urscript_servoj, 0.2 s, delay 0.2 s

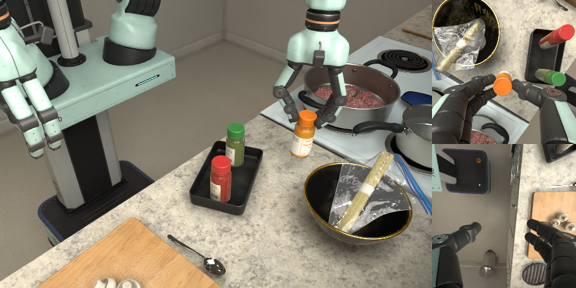R joints -2 7 -3 105 -45 81 -14, 490 -328 220, 0 0 -100, 100 -2 0, 91, tips 0 -58 176, 15 56 178, -15 56 178. L joints -12 52 -1 51 -40 90 23, 763 116 160, 9 -12 -99, -82 -58 0, 28, tips 0 25 175, 15 -25 178, -15 -25 177. Torso joints 530. Camera 1070 -474 597, -54 56 -63, 72 69 1
servoj([-0.0425, 0.1247, -0.0509, 1.8398, -0.7779, 1.4162, -0.2527]) # right
rq_move(102) # right
set_thumb([0.000, -0.058, 0.176]) # right
set_index([0.015, 0.056, 0.178]) # right
set_middle([-0.015, 0.056, 0.178]) # right
servoj([-0.2122, 0.9098, -0.0087, 0.8877, -0.7040, 1.5636, 0.4050]) # left
rq_move(208) # left
set_thumb([0.000, 0.025, 0.175]) # left
set_index([0.015, -0.025, 0.178]) # left
set_middle([-0.015, -0.025, 0.177]) # left
set_torso([0.530])

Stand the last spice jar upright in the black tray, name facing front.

servoj([-0.0417, 0.1257, -0.0513, 1.8390, -0.7774, 1.4157, -0.2537]) # right
rq_move(101) # right
servoj([-0.2346, 0.9686, 0.0692, 0.8016, -0.7878, 1.7147, -0.1511]) # left
rq_move(233) # left
set_thumb([0.000, 0.008, 0.169]) # left
set_index([0.015, -0.010, 0.173]) # left
set_middle([-0.015, -0.011, 0.173]) # left
